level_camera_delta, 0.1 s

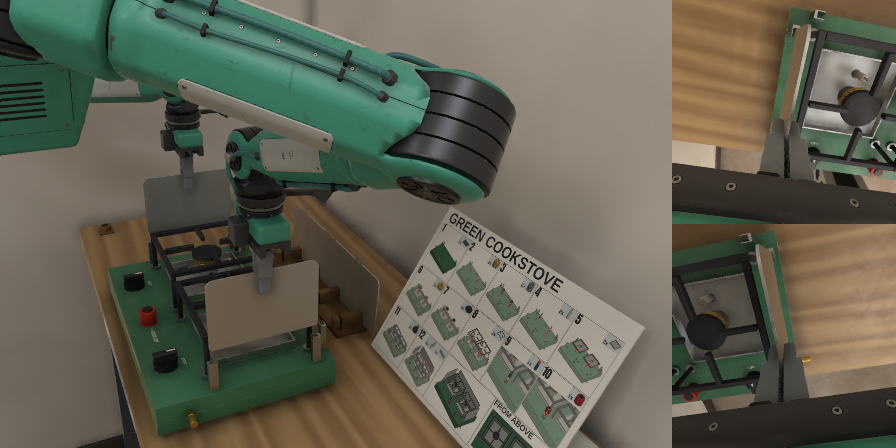R -96 487 824, 0 100 -1, 44 0 -90, 2. L -294 488 1228, 0 100 0, 44 0 -90, 2. Base. Camera 717, 1 42 91, 100 -3 0

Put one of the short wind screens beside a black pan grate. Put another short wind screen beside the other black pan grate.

R500513501500500500498 L499512499500500500498 B500500500
